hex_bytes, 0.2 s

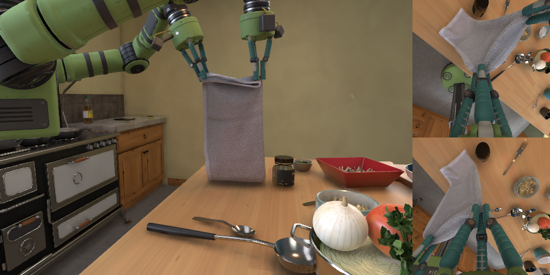R 135 -52 705, 7 100 7, 96 -5 -27, 8. L -6 -55 738, 39 92 -8, 78 -38 -50, 8. Camera 271, 0 15 99, 100 0 0

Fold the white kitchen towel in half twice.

71880E5BA800800800F5075391E5F16F57B67FAF5C
